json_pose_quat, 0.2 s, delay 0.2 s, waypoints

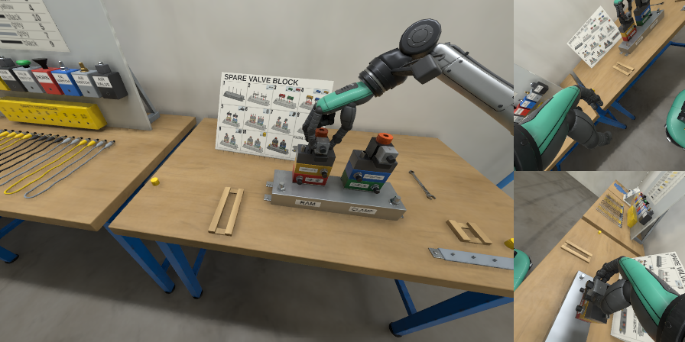R 528 -212 208, -6 3 -100, 34 94 1, 22, tips 14 30 123, 24 67 125, 6 67 125, -10 43 56, -22 42 51. L 269 329 302, -1 0 -100, -86 50 1, 55, tips 15 -12 124, 24 -81 125, 6 -82 126, -9 -40 66, -22 -39 59. Base. Camera 183 -10 429, 76 -10 -65, -11 -99 2
{"right": {"position": [0.528, -0.212, 0.208], "rotation": [0.034, -0.171, -0.985, -0.010], "gripper": 0.022, "thumb": [0.014, 0.030, 0.123], "index": [0.024, 0.067, 0.125], "middle": [0.006, 0.067, 0.125], "ring": [-0.010, 0.043, 0.056], "little": [-0.022, 0.042, 0.051]}, "left": {"position": [0.269, 0.329, 0.302], "rotation": [0.003, 0.498, -0.867, -0.002], "gripper": 0.055, "thumb": [0.015, -0.012, 0.124], "index": [0.024, -0.081, 0.125], "middle": [0.006, -0.082, 0.126], "ring": [-0.009, -0.040, 0.066], "little": [-0.022, -0.039, 0.059]}, "base": [0.000, 0.000, 0.000]}

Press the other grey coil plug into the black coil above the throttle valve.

{"right": {"position": [0.528, -0.213, 0.200], "rotation": [0.034, -0.170, -0.985, -0.010], "gripper": 0.007, "thumb": [0.019, 0.063, 0.108], "index": [0.022, 0.051, 0.121], "middle": [0.006, 0.051, 0.118], "ring": [-0.011, 0.042, 0.056], "little": [-0.021, 0.042, 0.051]}, "left": {"rotation": [0.001, 0.496, -0.868, -0.001], "thumb": [0.015, -0.011, 0.124], "middle": [0.006, -0.083, 0.125], "ring": [-0.009, -0.040, 0.064]}}
